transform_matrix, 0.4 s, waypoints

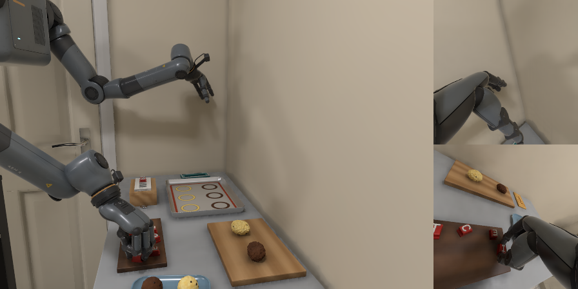R 442 -314 31, 0 0 -100, 88 -47 1, 8, tips 17 29 124, 25 62 125, 6 44 74, -13 40 67. L 658 322 353, 41 7 -91, -17 -97 -15, 96, tips 17 13 122, 29 -106 123, 6 -107 125, -18 -107 121. Camera 548 -963 418, 11 97 -20, 99 -11 1
right matrix: 0.473 0.881 0.004 0.442 0.881 -0.473 -0.004 -0.314 -0.002 0.006 -1.000 0.031; gripper: 0.008; thumb: 0.017 0.029 0.124; index: 0.025 0.062 0.125; middle: 0.006 0.044 0.074; ring: -0.013 0.040 0.067
left matrix: 0.898 -0.168 0.406 0.658 -0.214 -0.974 0.072 0.322 0.384 -0.152 -0.911 0.353; gripper: 0.096; thumb: 0.017 0.013 0.122; index: 0.029 -0.106 0.123; middle: 0.006 -0.107 0.125; ring: -0.018 -0.107 0.121

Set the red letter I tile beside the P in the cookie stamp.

right matrix: 0.473 0.881 0.004 0.442 0.881 -0.473 -0.004 -0.313 -0.001 0.006 -1.000 0.033; gripper: 0.000; thumb: 0.018 0.035 0.122; index: 0.025 0.055 0.122; middle: 0.006 0.044 0.071; ring: -0.013 0.040 0.064
left matrix: 0.898 -0.168 0.406 0.658 -0.215 -0.974 0.072 0.322 0.384 -0.152 -0.911 0.353; index: 0.029 -0.106 0.124
